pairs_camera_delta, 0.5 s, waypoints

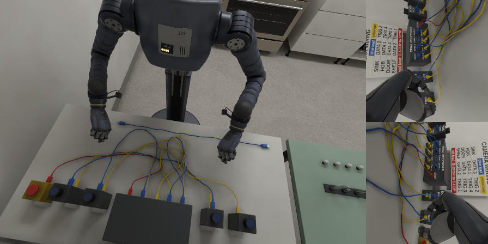R -376 66 769, -54 72 44, 65 69 -33, 15, tips 15 26 124, 15 68 125, 6 43 74, -10 41 65, -21 40 59. L 202 160 759, 29 85 44, 84 -45 30, 14, tips 15 -26 125, 16 -68 125, 7 -43 74, -9 -40 66, -21 -39 60. Base. Camera 850, 7 -48 -87

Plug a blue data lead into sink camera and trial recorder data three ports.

R: position x=+41 y=-60 z=+76 rotation rx=-1.8 ry=+15.0 rz=+27.6 grip=+1 thumb thumb_x=+0 thumb_y=+0 thumb_z=+0 index index_x=+0 index_y=+0 index_z=+0 middle middle_x=+0 middle_y=+0 middle_z=+0 ring ring_x=+0 ring_y=+0 ring_z=-1 little little_x=+0 little_y=+0 little_z=+0 | L: position x=+154 y=-43 z=+79 rotation rx=+1.6 ry=-15.6 rz=-28.5 grip=+1 thumb thumb_x=+0 thumb_y=+0 thumb_z=+0 index index_x=+0 index_y=+0 index_z=+0 middle middle_x=+0 middle_y=+0 middle_z=-1 ring ring_x=+0 ring_y=+0 ring_z=+0 little little_x=+0 little_y=+0 little_z=+0 | base forward=+0 left=+0 turn_left=+0.0
